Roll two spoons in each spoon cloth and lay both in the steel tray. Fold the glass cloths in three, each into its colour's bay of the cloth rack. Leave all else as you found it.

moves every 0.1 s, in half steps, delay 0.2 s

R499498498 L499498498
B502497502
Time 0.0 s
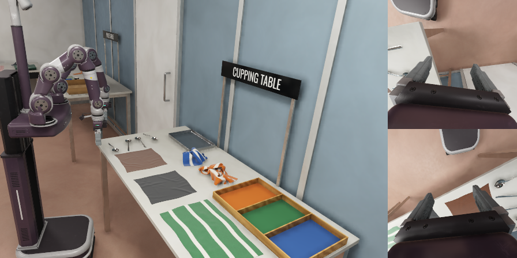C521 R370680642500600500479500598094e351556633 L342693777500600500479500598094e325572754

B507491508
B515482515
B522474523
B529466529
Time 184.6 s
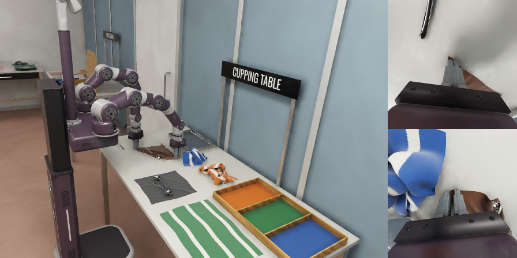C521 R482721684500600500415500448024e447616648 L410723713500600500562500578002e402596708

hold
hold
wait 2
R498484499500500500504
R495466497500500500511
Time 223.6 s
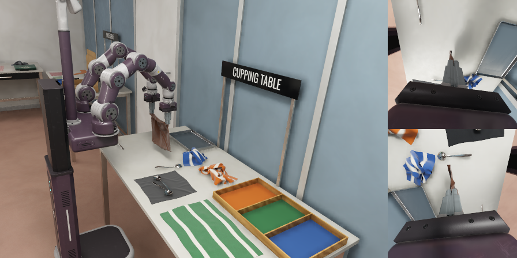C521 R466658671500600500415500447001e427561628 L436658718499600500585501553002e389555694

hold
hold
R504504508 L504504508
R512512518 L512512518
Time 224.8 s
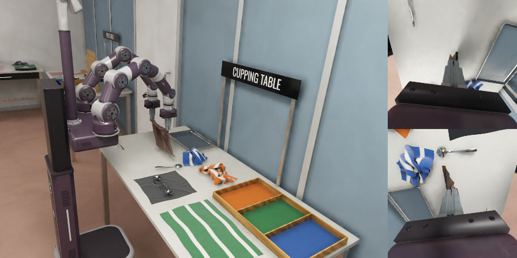C521 R463672674500600500415500447001e430568634 L433672721500600500585500553002e394562699

R464544478 L465542480
R463542476 L462542478
R461542475 L460542477
R461542475 L462542478
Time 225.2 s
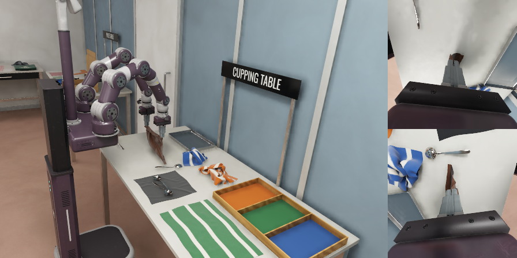C521 R456682669500600500415500447001e428570635 L425682717500600500585500553002e395565700

R463542476 L464542478
R463542476 L463544476
R463542476 L461544475
R463544476 L460542474
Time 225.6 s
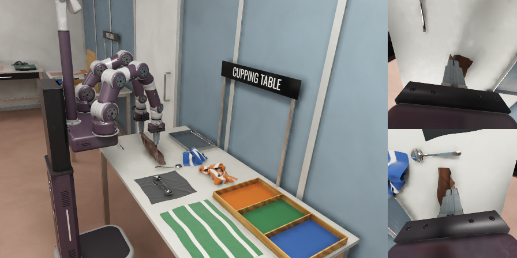C521 R447692664500600500415500447001e427574637 L417692712500600500585500553002e397570701

R463544476 L461540475
R463544476 L463542476e520534509
R463544476 L464544478e525538510
R463546476 L462544478e519542508
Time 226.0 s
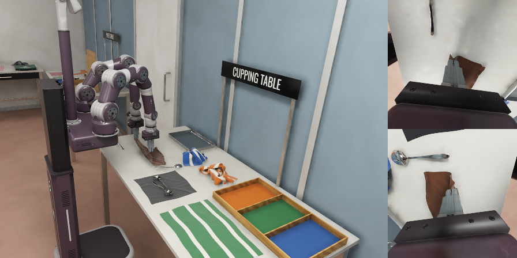C521 R439702659500600500415500447001e426580640 L409702707500600500585500553002e401577702

R461546475 L460542477e515544506
R464544475 L463540476
R464542475 L463542476
R466538476 L464542478
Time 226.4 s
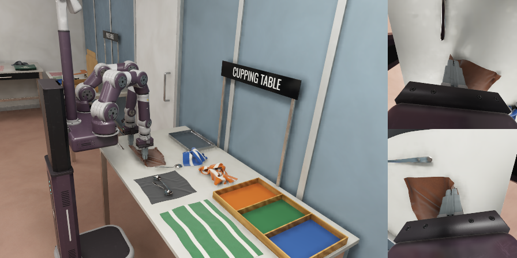C521 R431713654500600500415500447001e425588643 L401713702500600500585500553002e405587703

R466530479e489528512 L466532479
R469522481e491520516 L471522479
R474514484 L475514483
R482508487 L482510487
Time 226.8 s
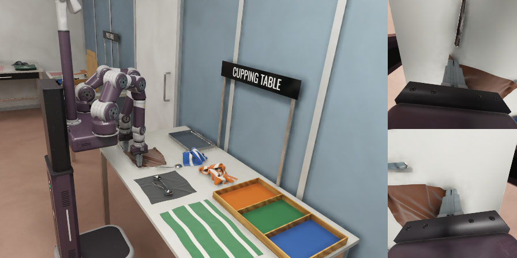C521 R423722648500600500415500447001e422595646 L393722696500600500585500553002e407596703

R490502493 L490504493
hold
hold
hold
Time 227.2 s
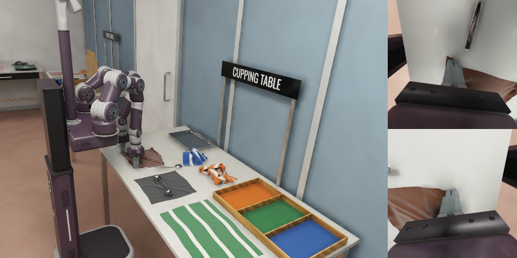C521 R421723647500600500415500447001e421596647 L390723695500600500585500553002e407599703

R498502499 L500502497
R498504499500500500515 L500504497500500500514
R496502499500500500506 L497504498500500500506
R492502497 L493504495
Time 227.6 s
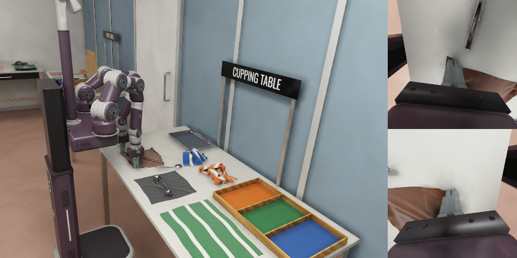C521 R421723647500600500415500447013e421596647 L390723695500600500585500553011e408599703

R493502495 L492504494
R493504495500500500512 L492504494500500500513
R492504494 L492504494
R492502494500500500508 L491504496500500500506
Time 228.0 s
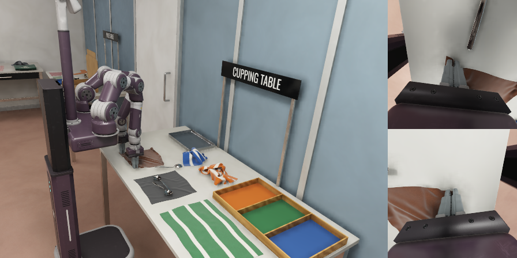C521 R419723647500600500415500447017e420596647 L389723694500600500585500553018e408599703

R491502491 L492504494
R492502494 L492504494
hold
R498502496
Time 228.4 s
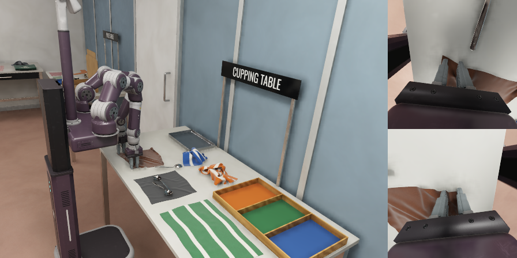C521 R418723646500600500415500447024e419596647 L388723693500600500585500553024e408599703

hold
hold
R500486497 L497496498
R501468498 L497488498500500500503
R508452499 L498476499
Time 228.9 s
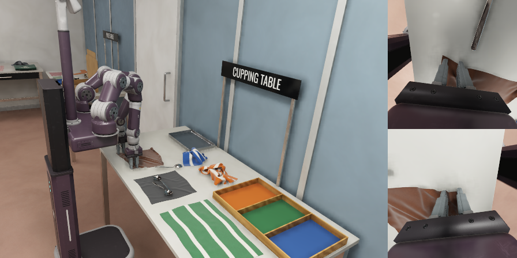C521 R418723646500600500415500447024e419595647 L388723693500600500585500553024e407599702

R518448498500496500500 L497468500500500500505
R521464498500484500500 L498468503
R520484499500472500500 L497470508500500500506
R526492501498466499500 L494472515
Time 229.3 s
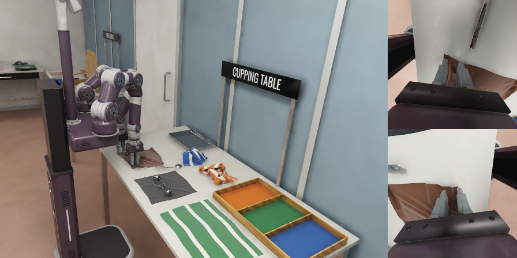C521 R421713646500600501417500445024e420585643 L387718693500600500585500553029e406593703

R532494503498466499500 L491478523
R535494502500466500500 L489488526
R536492501500466500500 L488494528
R537492499500468500500 L488496531
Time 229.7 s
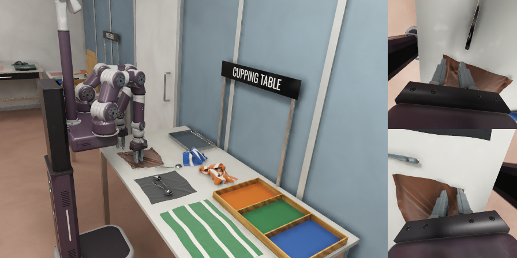C521 R428711646500600500433500426024e425584640 L386712698500600500585500553030e401588708

R538494502500468500500 L487496530502500501505
R538494502500466500500 L488496528
R538494502501466498500 L488496528500500500497
R539496500501468498500 L488496528
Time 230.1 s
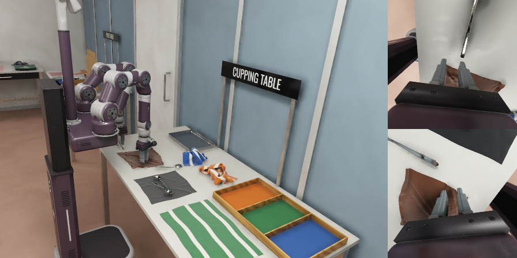C521 R436710646499600500455499411024e433583641 L383712704500600500585500553035e395586715

R537496499500468500500 L488496528
R536494501500466500500 L487496530
R538494502501466498500 L485498531
R539494500501466498500 L487498530
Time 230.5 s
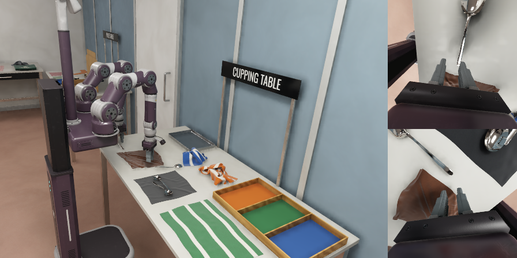C521 R444709647499600500479500402024e440582641 L381711711500600499585500553032e388585722

R538494502500468500500 L487496530502500501505
R532494500498472499500 L487496525
R527496499498476499500 L490498522502500501497
R525496503501476498500 L490500522
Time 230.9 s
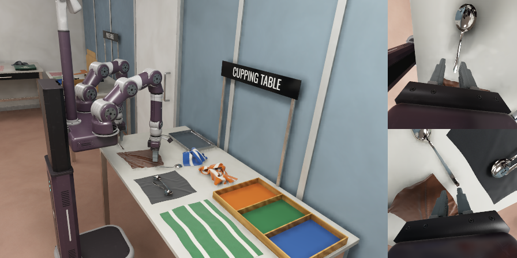C521 R453708647500600499508499400024e447582641 L378711719500600500585500553037e382584726

R522500503502472501500 L490504525
R525506503500470503500e515512493 L489506526
R535516505502476501500e515522489 L490508522
R534522504502478501500 L490508515
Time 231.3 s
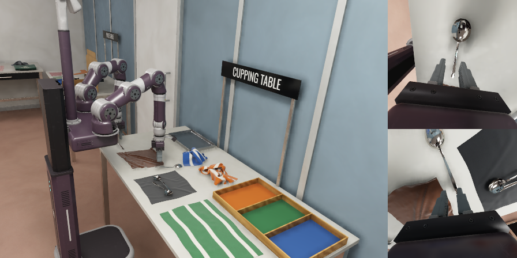C521 R458708647501600499525499403024e450583640 L376711724500600500585500553034e379585730

R526520501502484501500 L493506510
R514518500500490500500 L495508504
R504508501501494498500
hold
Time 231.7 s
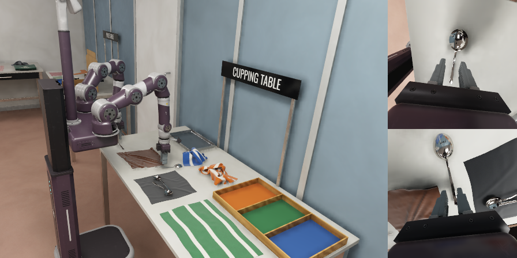C521 R464714648499600500538500408024e453588639 L374714727500600500585500553034e376587732

R500498497
R500500497500500500500
hold
hold
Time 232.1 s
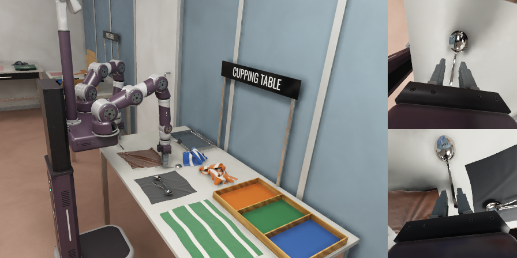C521 R465714648500600500540500408024e453589639 L374714728500600500585500553034e376587732

R498502499500500500503 L498504499500498500503
R498508499 L500512500500498500497
R497516500500500500495 L503518500500496500500
R496520499500500500493 L506520499501494498500
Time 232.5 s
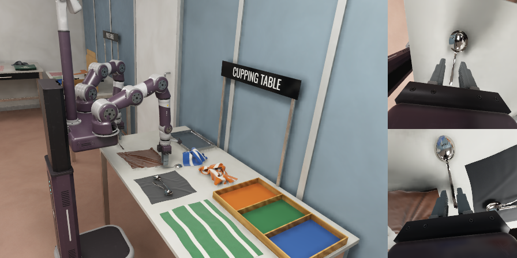C521 R464715649500600500540500408027e453590639 L374715728499600500585501553036e377589733

R497524498 L504522498
R498524499 L502522501500496500497
R498518499 L502518501500494500500
R498512499 L503512500
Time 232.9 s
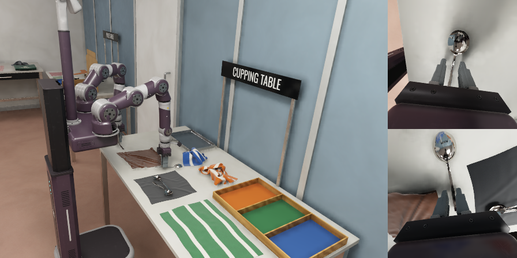C521 R464720649499600499540500408020e454595641 L375720728500600500583500556028e378594734

hold
hold
hold
R500498497500500500490 L498498499500500500484
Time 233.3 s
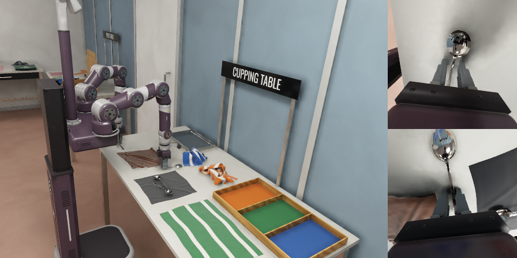C521 R464723649500600500540500408020e454597641 L375723728500600500582500558028e378596734

hold
R500500500
hold
R500498497501500498490 L500498497500500500488
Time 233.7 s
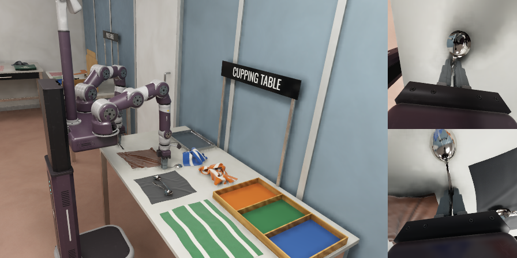C521 R464723649500600499540500408010e454597641 L375723728500600500582500558012e378596734

R500498497
hold
hold
hold
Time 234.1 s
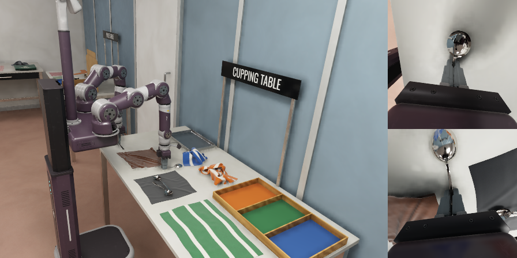C521 R464723649500600500540500408009e454597641 L375723728500600500582500558005e378596734

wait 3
R498482499 L498494499
R497464500 L498490499
R490452503 L498486499
R483450507499504502500 L498482499
R481464509499516502500 L498480499
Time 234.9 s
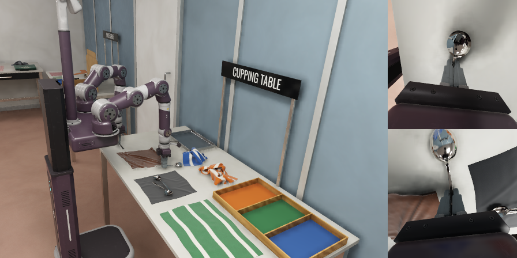C521 R463716649500600500540500408009e452590641 L375721728500600500582500558005e378594734

R485484511500528500500 L501478498
R481496513500532500500 L501478498
R475498519500534500500 L503480500
R471496521502534501500 L506482502
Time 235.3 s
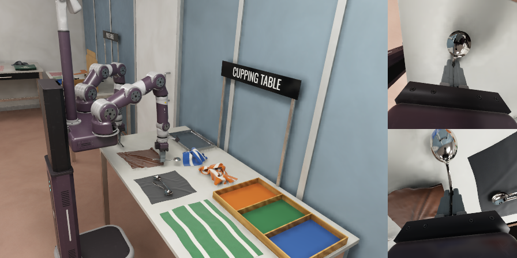C521 R460712652500600500526500403009e448586643 L375717728500600500582500558005e377589733

R468496521502534501500 L509482501
R468498524500534500500 L510484502
R470500525500532500500 L512486504500502500500
R471498524500532500500 L515490503
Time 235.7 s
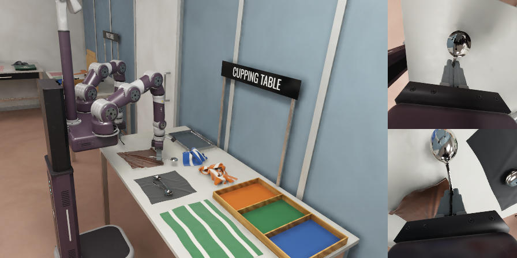C521 R453711657500600500499500400009e443586647 L377713729500600500582500558005e378586731

R471498524500534500500 L517492504500502500500
R471498524500534500500 L517492507
R470498523500534500500 L517494507501502498500
R470496523501534498500 L515494506
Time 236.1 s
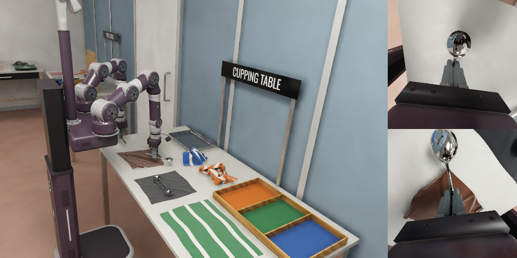C521 R447711663500600499473499404009e438586652 L380712730499600500582501557005e380584729

R471496524501534498500 L515494506500502500500
R471496524502534501500 L517494504
R471496524502534501500 L517494504
R471496524500534500500 L515494506501502498500
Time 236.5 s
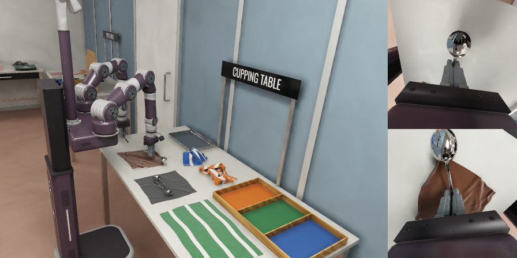C521 R440711668500600500449500414009e431586656 L384711732500600500583500555005e382584728

R468498524500532500500 L517494507
R470498523500532500500 L517496504500502500500
R475498519500534500500 L517496504
R480500515502532501500 L517494504
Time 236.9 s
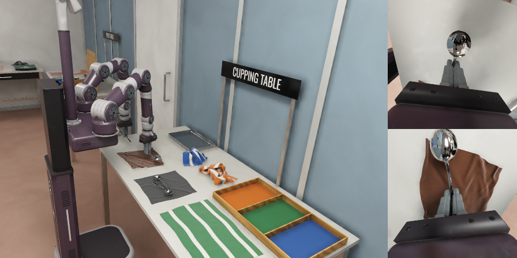C521 R433711674500600500428500430009e425586659 L388710734500600500584500554005e383583727

R481506513502528501500 L517494504500502500500
R480514518500516500500 L514496505
R478520524500504500500 L510496502
R482520519 L509496501
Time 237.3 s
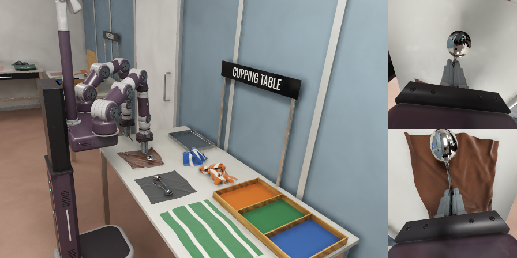C521 R429712678500600500414500448009e421588662 L392709736500600500585500553005e385583727

R489516512 L504496501
R495508504
L501496498
L501498498500502500500
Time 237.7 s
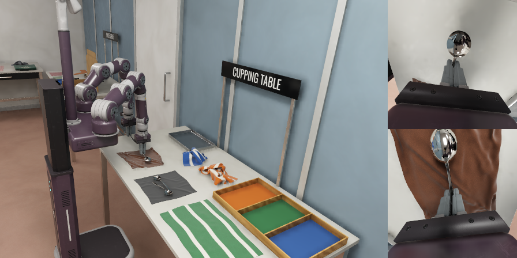C521 R425716683500600500414500449009e419592664 L393709737500600500585500553005e386583726

L500498497
hold
hold
hold
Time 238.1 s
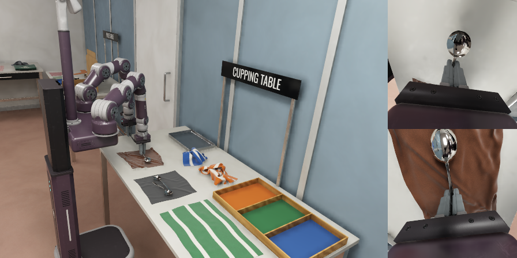C521 R425716682500600500414500449009e419592664 L393709737500600500585500553005e386583726

R502498497
L500496497
hold
hold
L500498497
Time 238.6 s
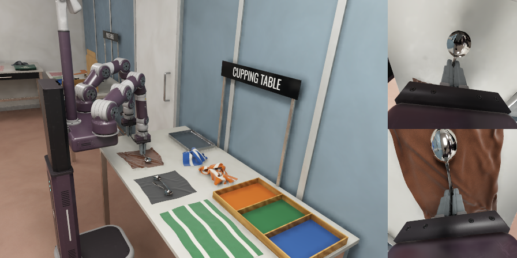C521 R426716682500600500414500449009e419592664 L393709736500600500585500553005e386583726

hold
R500504497
R499512494
R499516494
R501516496
R501514498
